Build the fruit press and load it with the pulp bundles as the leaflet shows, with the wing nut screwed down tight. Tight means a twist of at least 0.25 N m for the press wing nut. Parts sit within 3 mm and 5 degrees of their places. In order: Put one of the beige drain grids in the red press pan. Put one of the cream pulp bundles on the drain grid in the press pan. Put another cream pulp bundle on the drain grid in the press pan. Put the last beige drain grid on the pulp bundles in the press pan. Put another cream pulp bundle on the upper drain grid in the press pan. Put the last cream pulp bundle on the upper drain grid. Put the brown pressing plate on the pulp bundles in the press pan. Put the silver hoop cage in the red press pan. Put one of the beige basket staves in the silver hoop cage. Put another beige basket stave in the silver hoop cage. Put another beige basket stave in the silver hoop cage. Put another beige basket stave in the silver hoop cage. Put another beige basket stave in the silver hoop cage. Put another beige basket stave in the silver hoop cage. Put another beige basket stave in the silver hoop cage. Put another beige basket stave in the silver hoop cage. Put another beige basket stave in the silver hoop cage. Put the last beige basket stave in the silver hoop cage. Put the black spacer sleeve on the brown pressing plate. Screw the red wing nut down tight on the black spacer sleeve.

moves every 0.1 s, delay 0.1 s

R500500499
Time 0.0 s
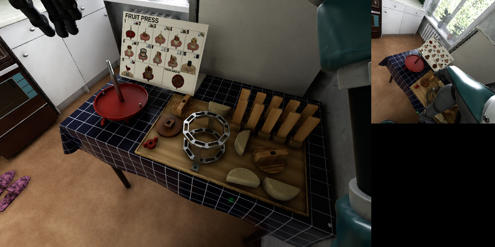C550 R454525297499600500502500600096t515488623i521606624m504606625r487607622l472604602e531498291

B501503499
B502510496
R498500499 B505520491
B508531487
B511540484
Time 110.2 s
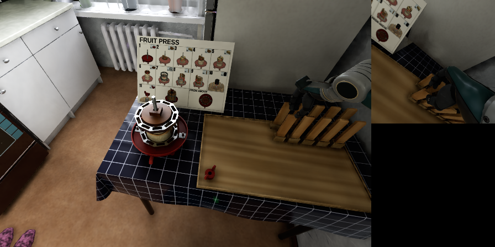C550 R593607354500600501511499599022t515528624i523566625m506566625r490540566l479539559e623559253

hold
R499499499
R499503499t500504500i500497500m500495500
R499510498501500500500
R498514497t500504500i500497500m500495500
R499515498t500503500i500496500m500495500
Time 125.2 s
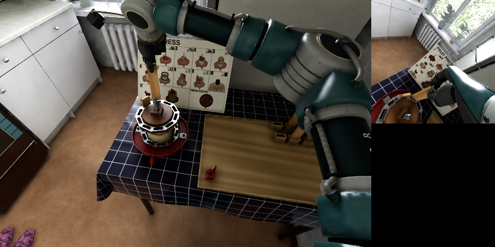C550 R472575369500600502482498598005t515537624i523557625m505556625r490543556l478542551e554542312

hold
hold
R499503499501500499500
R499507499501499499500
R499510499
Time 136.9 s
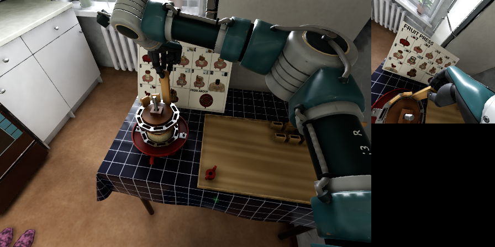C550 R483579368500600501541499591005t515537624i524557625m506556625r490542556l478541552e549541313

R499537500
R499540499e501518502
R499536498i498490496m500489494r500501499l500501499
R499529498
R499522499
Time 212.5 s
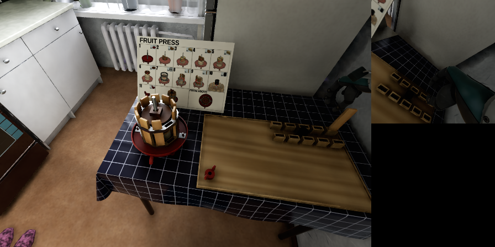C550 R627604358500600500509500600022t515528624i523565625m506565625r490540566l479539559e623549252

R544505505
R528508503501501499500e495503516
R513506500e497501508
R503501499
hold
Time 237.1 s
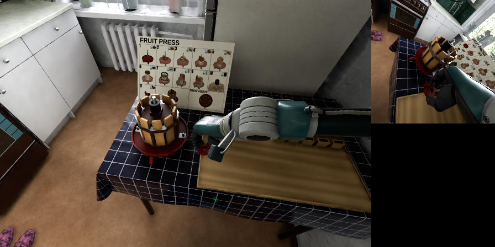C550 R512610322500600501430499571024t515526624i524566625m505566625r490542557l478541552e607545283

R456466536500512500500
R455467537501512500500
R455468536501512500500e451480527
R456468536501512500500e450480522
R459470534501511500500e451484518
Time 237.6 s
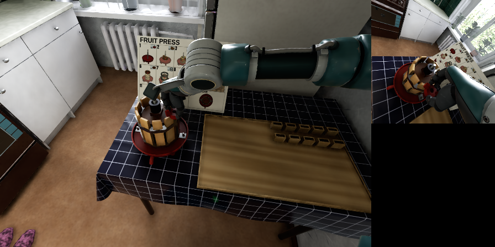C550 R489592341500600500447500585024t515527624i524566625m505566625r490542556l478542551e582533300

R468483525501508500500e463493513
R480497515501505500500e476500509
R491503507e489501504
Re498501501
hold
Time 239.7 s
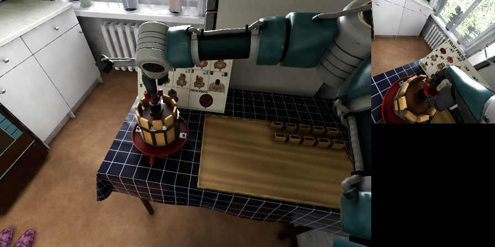C550 R474590353499600501480499598024t513527624i524565625m507567626r490543556l478542551e560530308

R499503499500539499500
R500503499500532499500t505527490m499484493e468499503
R500502498500519500500
Rt506528490
R500502498
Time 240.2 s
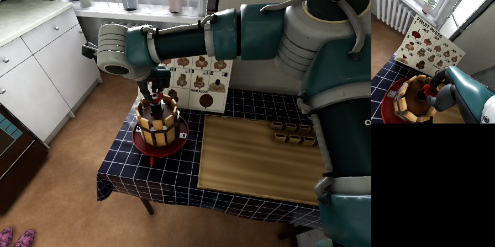C550 R475591354500600501539499592024t513527624i524565625m506567625r490543556l478542551e545527309

R500502498499501499500
hold
hold
Rt504522493i498489497m499488496
Rt501508498i499496499m500496499
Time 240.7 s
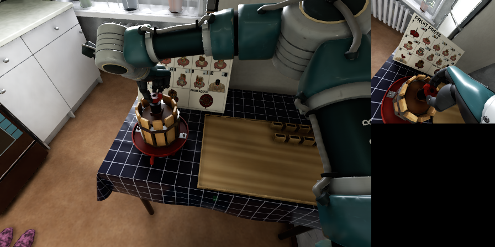C550 R475590354500600501540499591024t514527624i524565625m506566625r490543556l478542551e544527309

R499500498t500499500i500501500m500501500
R500498499t500499500i500501500
R501496502498500501500t500498500i500501500m500501500
R502494506496499502500t500498500i500502500m500502500
R499493510495498503500t500496500i500505500m500505500r500499501l500499501
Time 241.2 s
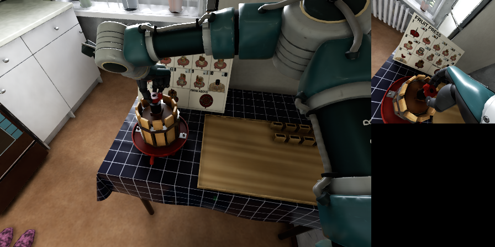C550 R475590354500600499540501592029t514523624i525567625m506568625r490543556l478542551e544527309

R493494513495496502500t500491500i500511500m500511500r500499502l500500503
R489497515497495501500t501485500i499515500m500515500r500498506l500499504
R488499518499494500500t501489500i499513500r500499504l501498506
R494500521500495500500r500497504
R501500521500495500500r500498503l501500502
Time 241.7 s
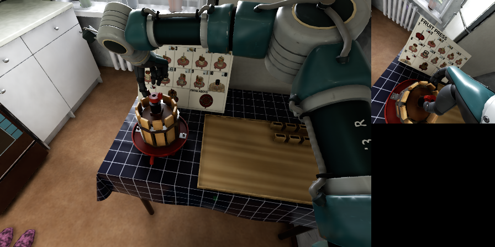C550 R471588361498600492533508594059t515509624i524582625m506584625r490541561l478540555e542530310

R510500518501495501500t500502500r500499503l500500502e506503501
R516500514501495501500t500504500
R520499507501495500500r500500502
R521500500500495500500t499505500r500501502
R519500491500495500500
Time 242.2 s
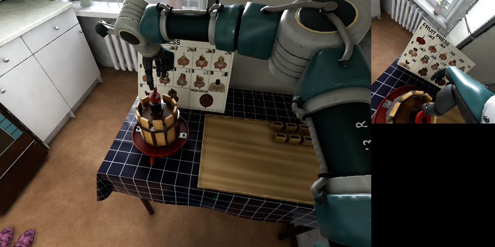C550 R477588370498600492524508597064t516506624i524585625m506585625r490539564l478540559e546531310

R515500484500494500500t498503500
R508499479500494500500t497501500
R501500476500495500500t497499500e513495496
R492500476500495500500t497497500
R485500479500494500500t498495500
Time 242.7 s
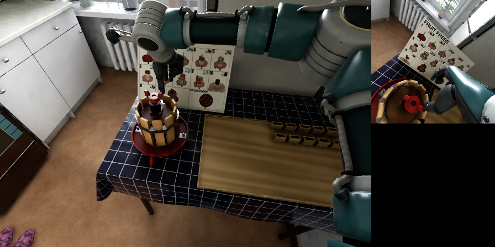C550 R483588362498600493515508599057t515513624i524585625m506585625r490540566l478540559e557529308

R479500485499494500500
R475500491499495500500t500494501
R474501500500495500500t502495501
R476500507500495500500
R481500514500495500500t504499500
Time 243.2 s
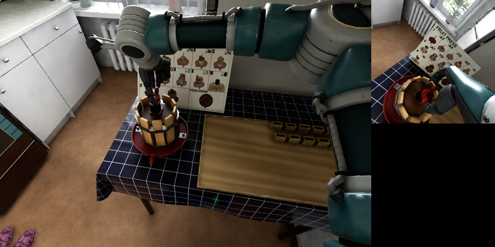C550 R473588357499600492504508600063t511507625i524585625m506585625r490540566l478540559e551530309

R486500519500495500500t504500500e484505503
R494500521501495500500t505502500e490504502
R501500521501495500500
R510500518500495500500t503505500
R516500514500495501500t501506499
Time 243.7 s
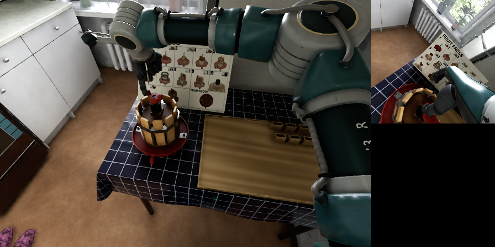C550 R468588366501600492495508600067t516504625i524585625m506585625r490540566l478540559e545532311

R520500507501495501500t499506499
R521500499501495500500t497505499
R519500490500495500500t496503500
R515500483500495500500t495501500
R509500478500495500500t495499500e518495495
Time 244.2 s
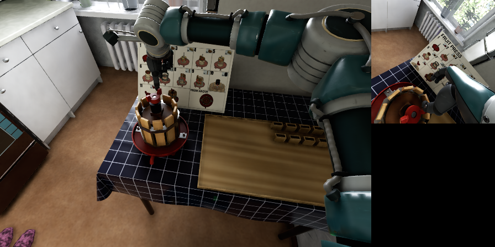C550 R478588369501600492486508599059t518511624i524585625m506585625r490540566l478540559e556534310

R502500476500494500500t496497500
R493500476500494500500t497496501
R485500479500495500500t499495501
R478500484499495499500t500495501
R475500490499495499500t502495500
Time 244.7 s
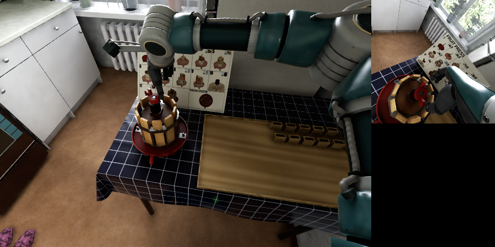C550 R477588358501600493476507597059t512511624i524585625m506585625r490540566l478540559e561532308

R474500499500495500500t503496500
R476500507500495500500
R480500513500495500500t504500500
R486500518500495500500t505501500
R494500521501495501500t504503500e490506503
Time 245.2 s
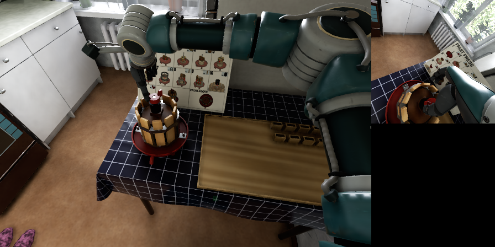C550 R466589359503600492467509594066t513504624i524585625m506585625r490540566l478540559e551534311

R501501520501495501500t503505500e496505502
R503500512t501506500
R502500504t500506500
Rt498505500
hold
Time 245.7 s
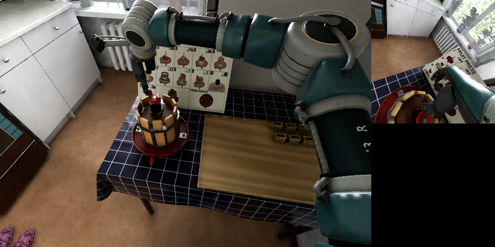C550 R465589367503600493460508592064t518507624i524585625m506585625r490540566l478540559e549536311

R500500500t497504500
R507500505500498500500
R514500509500495500500t497503500
R520500505500494500500
R521500498500495500500t496501500
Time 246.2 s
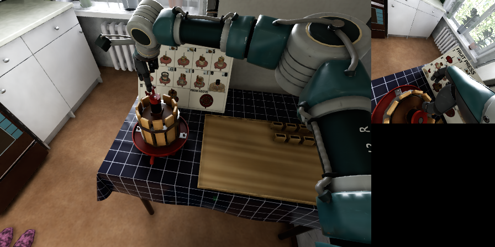C550 R468589369503600493458508590060t517510624i524585625m506585625r490540566l478540559e551537312

R519500490500495500500
R515500483500494500500t496498500
R509500477500494500500t497497500
R502500475500495500500t498495500e512496496
R493500476500495499500
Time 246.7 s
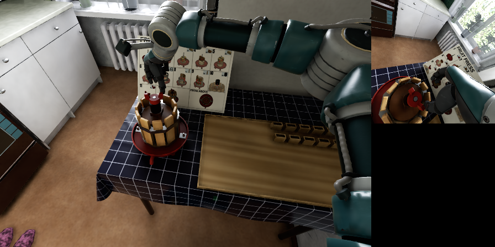C550 R477589363503600493449507586057t513513624i524585625m506585625r490540566l478540559e563538309

R485500478499495499500t501494500
R478500483499494500500t502495500
R475500490500494500500t503496500
R475500498500495500500t504498500
R476500505500495500500t505500500
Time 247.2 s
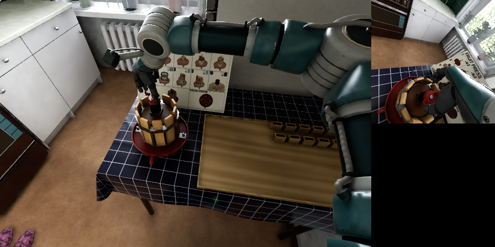C550 R469589354505600494440508580064t511506624i524585625m506585625r490540566l478540559e560537310

R481500513500495500500
R486500518500495500500t504503500
R495500520500495501500t503505500
R502500520500495501500t501506501e494506502
R510500518501496500500t499506501
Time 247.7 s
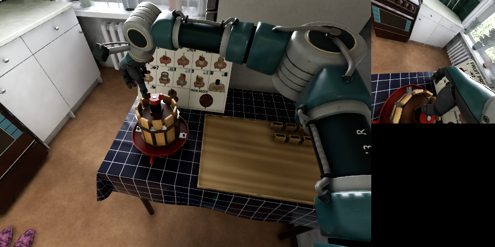C550 R461589361505600493433508574066t518504624i524585625m506585625r490540566l478540559e551541312

R516500513501495500500t498506500
R520500505500495500500t496504500
R522500498500495500500
R520500489500494500500t495499500
R517501483500494500500t496497500
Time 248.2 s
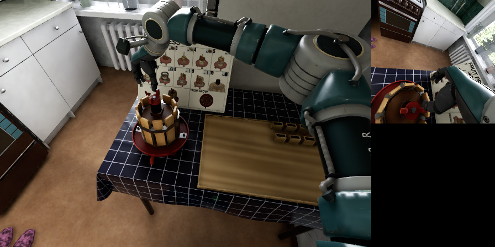C550 R470589367506600494427508568057t518513625i524585625m506585625r490540566l478540559e557542312

R510500478500495500500t496495500
R502500475500495500500t498494500e513497496
R493500475500495500500t500494500
R486500477500495500500t502495499
R479500483500494500500t503496499
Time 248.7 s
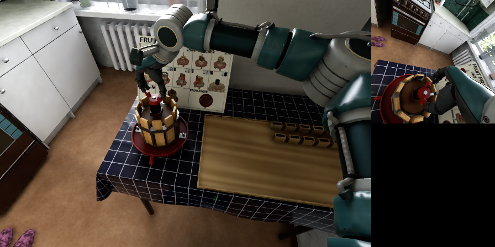C550 R474590356506600495420507560060t511510625i524585625m506585625r490540566l478540559e565542310

R477500490500495500500t504497500
R480500496499495500500
R488500499500495500500t504501501
R503500496501497501500t504503500
R518500492502499503500t504505500
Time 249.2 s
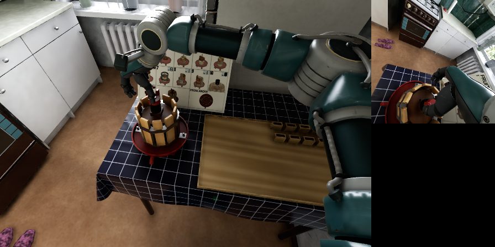C550 R465590352506600496415508552067t514503624i524585625m506585625r490540566l478540559e559543311

R526502499503500505500t501504500
R525505508503501506500t499502500e528509492
R515504508
R504502502501500501500
Rt499500500
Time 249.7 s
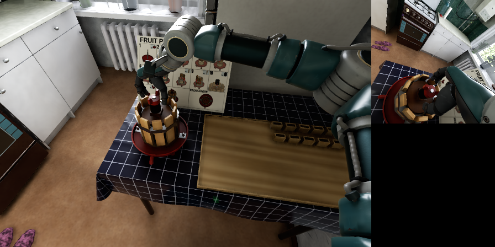C550 R475591353499600500414499552062t516508624i524585625m506585625r490540566l478540559e571546308

R499500499
Rt499504500i500497500m500497500
R499503500500500499500t500509500i500491500m500492500
R498507499t500512500i500488500m500488500
R498506499500499499500t500511500i500488500m500488500
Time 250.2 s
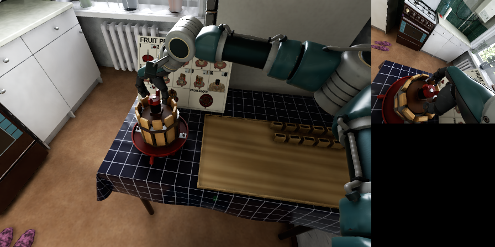C550 R475592354499600500414499551055t515512624i524582625m506582625r490540566l478540559e572546308

Rt500510500i500488500m500488500
Rt500509500i500488500m500488500
Rt500509500i500495500m500494500
Rt500499500i500499500m500499499
Rt501511497i499494498m500494497r500500499l501500499
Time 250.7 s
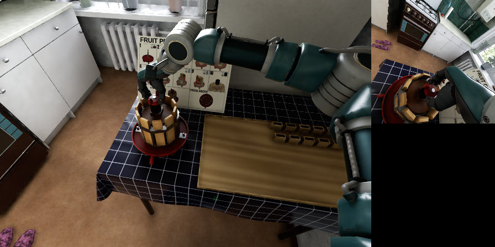C550 R475594354500600500414500551027t515524625i524566626m506567626r490540566l478540559e571547308

Rt502524492i498487496m499487494r500500497l501500498
Rt503532488i497483494m499483493l501500497
Rt503530488r500500497
Rt503531488i498482494m500482493r500500497l500500498
Ri498482494r500500497l500500498
Rr500500497l500501498
Rt502531488r500500497l501501498
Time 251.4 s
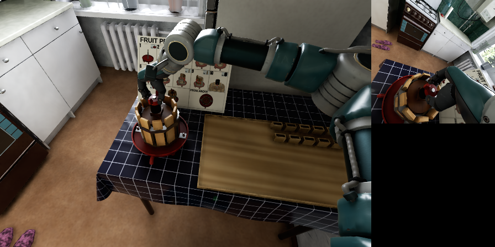C550 R475594354500600500414500551024t516527624i525565625m507566625r491540561l479540555e571547308

R499499499500501500500
R499499499501508500500r500501498l500501498
R499499499501515500500
R499499499500518500500
R499500499500519499500r499501499l500501499
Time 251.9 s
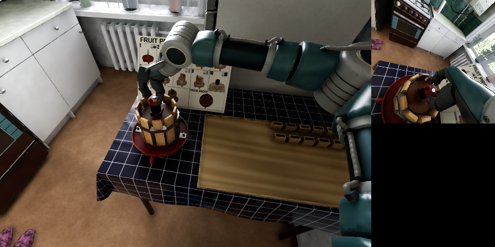C550 R475594353500600501422499563024t514527624i525564625m507566626r491541558l479541552e571546308

R500500500500519499500
R500499500500519500500e493490501
R500499499501519500500t505532488r500501499
R500500499501519499500
R500500499500519499500
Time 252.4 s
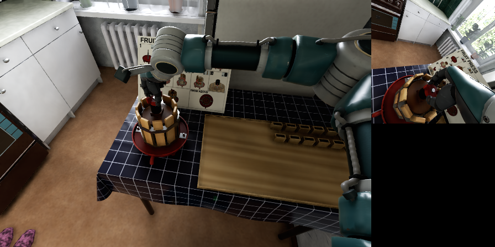C550 R475594354500600501448499586024t514527624i525564625m507566626r490542556l478542551e568541309

R500499499500519500500
R500499499500519500500
R500499499500518499500
R500499499500518499500e484493502
R500499499500519499500
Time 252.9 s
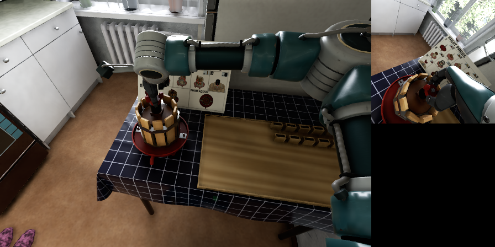C550 R475594353500600500480500598024t515527624i525564625m508566626r490542556l478542551e562539310

R500499499500519500500
R500499499501519500500t506532487r500501500
R500499499501519499500
R500499499500519499500m498481491
R501499499500519500500e481498502
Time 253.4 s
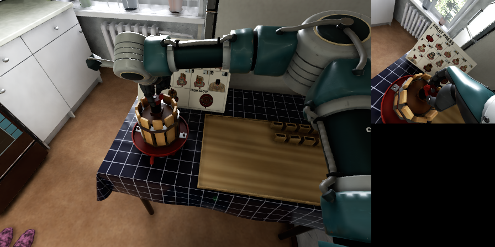C550 R475594354501600501516499599023t514527624i525564625m508566626r490543556l478542551e553536311

R501499498500518500500
R501499498500514499500
R501499498500509499500t509532487
R501499498500507500500
R501499498500507500500
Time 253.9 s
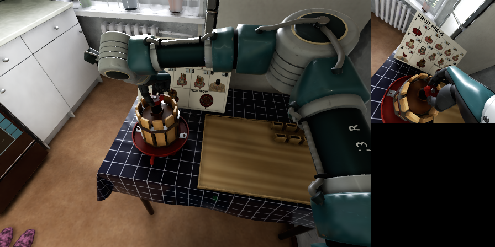C550 R475594354501600501539499592023t512527624i525563625m508567626r490543556l478542551e546536311

R501499498500507500500t512532487
R501499498500506500500
R501499498500506500500
R501499498500507500500
R501499498499507500500
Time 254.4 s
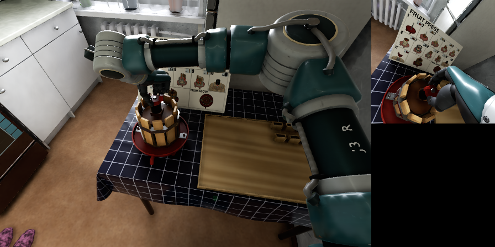C550 R475594354501600501549499587023t512527624i525563625m508567626r490543556l478542551e543536312

R501499498499507500500t514532487m497479491
R500499498501498500500
hold
R501499498
hold
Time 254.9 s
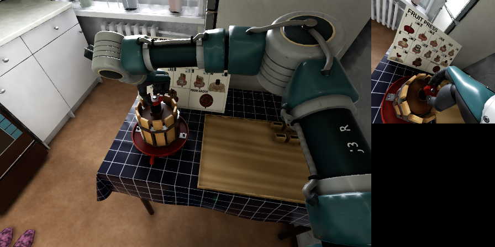C550 R474594354500600501550499586023t515527624i525563625m506566626r490543556l478542551e542537312

hold
Rt507520494i498491497m500488495
Rt501504499i500498499m500498499
R501498498t500499500i500501500m500501500
R500497498t500499500i500501500m499501500
R500496499t500499500i499502500m500501500
R500494499t500498500i499502500m500502500
R499485499t500494500i499508500m500506500r500499502l500499502
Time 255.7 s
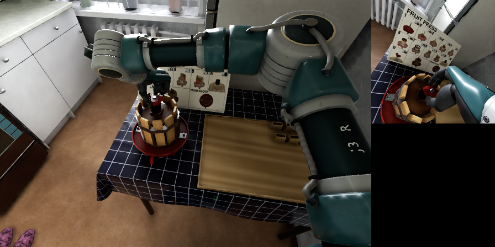C550 R475593354501600501551499586028t514524624i525566625m506569626r490543556l478542551e542536312

R499475498t501488500i500514500m500511500r500497504l500499503
R499467493t501486500i499517500m500515499r500498506l501498505
R499463486t500485500i499517500m500516499r500499503l500499503e500477493
R498465473t500488500i499512500m500512499r500500502e500466488
R498470463t500493500r500500502l500500502e500462485
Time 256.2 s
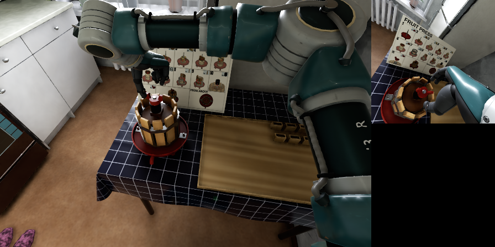C550 R475580351500600501551499586061t515509624i524585626m506585625r490540562l479540556e543529310

R498478465e500468485
R499485473r500500502e500479489
R499492485r500500502l500500501
Rr500500502
Rr500500502
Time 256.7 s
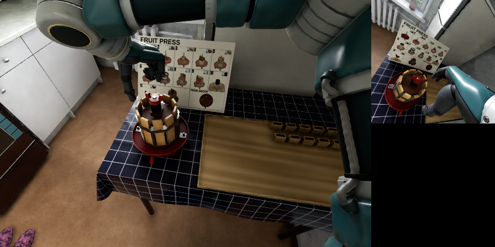C550 R474569337500600502551498586075t515502624i524591626m506591625r490540564l478540558e543515304

Rl500499501
hold
hold
Rl501500501
hold
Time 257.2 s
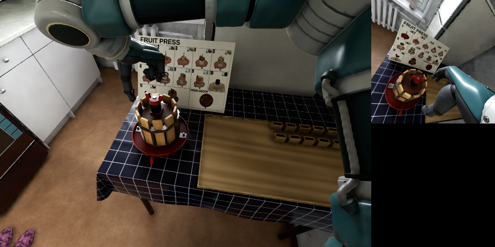C550 R474569337500600501551499586075t515502624i524591626m506591625r490540566l478539559e543515304

hold
hold
hold
hold
hold
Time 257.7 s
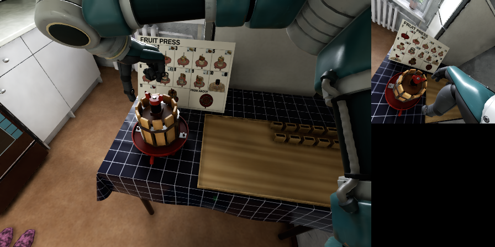C550 R474569337500600501551499586075t515502624i524591626m506591625r490540566l479539560e543515304

done
